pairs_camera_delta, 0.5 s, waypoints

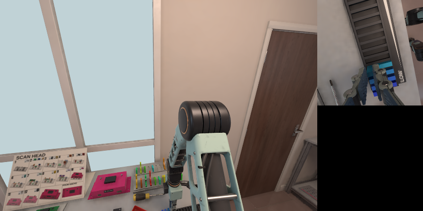R 75 551 576, 0 96 28, 17 27 -95, 13. Base. Camera 758, 0 -96 -28

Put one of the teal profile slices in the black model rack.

position x=+0 y=+0 z=+0 grip=+14
